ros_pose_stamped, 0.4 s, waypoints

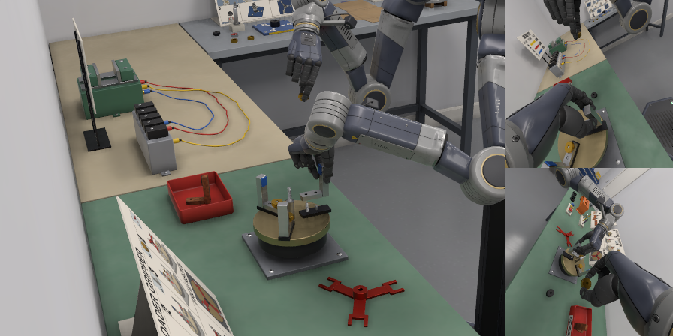R 398 -91 1123, 28 9 -96, 15 98 14, 10, tips 15 29 124, 15 63 126, 7 45 62, -10 43 56, -22 42 51. L 420 105 1014, -17 -13 -98, -22 97 -9, 13, tips 15 -32 124, 23 -61 125, 6 -59 125, -11 -43 56, -22 -42 51. Base. Camera 785 1346 1673, -15 -88 -44, -97 21 -8
right_pose: {position: {x: 0.3982, y: -0.0912, z: 1.1231}, orientation: {x: 0.084, y: 0.985, z: 0.059, w: 0.137}}
right_gripper: {position: 0.0098}
right_thumb: {thumb_x: 0.0149, thumb_y: 0.0293, thumb_z: 0.1243}
right_index: {index_x: 0.0151, index_y: 0.0634, index_z: 0.1255}
right_middle: {middle_x: 0.0068, middle_y: 0.0448, middle_z: 0.0623}
right_ring: {ring_x: -0.0100, ring_y: 0.0432, ring_z: 0.0557}
right_little: {little_x: -0.0219, little_y: 0.0418, little_z: 0.0507}
left_pose: {position: {x: 0.4200, y: 0.1047, z: 1.0144}, orientation: {x: 0.107, y: -0.988, z: 0.055, w: 0.091}}
left_gripper: {position: 0.0130}
left_thumb: {thumb_x: 0.0150, thumb_y: -0.0322, thumb_z: 0.1238}
left_index: {index_x: 0.0232, index_y: -0.0610, index_z: 0.1254}
left_middle: {middle_x: 0.0059, middle_y: -0.0594, middle_z: 0.1255}
left_ring: {ring_x: -0.0105, ring_y: -0.0430, ring_z: 0.0561}
left_little: {little_x: -0.0222, little_y: -0.0416, little_z: 0.0506}
base: {forward: 0.0000, left: 0.0000, turn_left: 0.000}

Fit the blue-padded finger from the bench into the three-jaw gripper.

right_pose: {position: {x: 0.3982, y: -0.0913, z: 1.1232}, orientation: {x: 0.084, y: 0.985, z: 0.059, w: 0.137}}
right_gripper: {position: 0.0000}
right_thumb: {thumb_x: 0.0150, thumb_y: 0.0391, thumb_z: 0.1216}
right_index: {index_x: 0.0170, index_y: 0.0542, index_z: 0.1228}
right_middle: {middle_x: 0.0068, middle_y: 0.0448, middle_z: 0.0622}
right_ring: {ring_x: -0.0099, ring_y: 0.0426, ring_z: 0.0559}
right_little: {little_x: -0.0212, little_y: 0.0410, little_z: 0.0515}
left_pose: {position: {x: 0.4210, y: 0.1051, z: 1.0113}, orientation: {x: 0.108, y: -0.987, z: 0.057, w: 0.104}}
left_gripper: {position: 0.0001}
left_thumb: {thumb_x: 0.0184, thumb_y: -0.0525, thumb_z: 0.1161}
left_index: {index_x: 0.0214, index_y: -0.0490, index_z: 0.1211}
left_middle: {middle_x: 0.0059, middle_y: -0.0501, middle_z: 0.1212}
left_ring: {ring_x: -0.0107, ring_y: -0.0432, ring_z: 0.0561}
left_little: {little_x: -0.0219, little_y: -0.0416, little_z: 0.0505}
base: {forward: -0.0002, left: 0.0000, turn_left: 0.001}
